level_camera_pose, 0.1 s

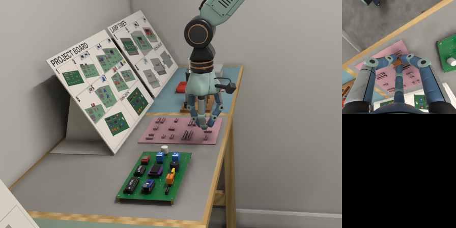R 57 451 1094, 0 100 0, -95 0 -31, 10, tips 0 -14 146, 10 6 145, -12 8 146. Camera 1354, -3 36 93, 100 8 0
R514613524500600500405500469010t500500500i500500500m500500500

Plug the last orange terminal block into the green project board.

R514613524500600500405500469000t500507497i493496496m509494496
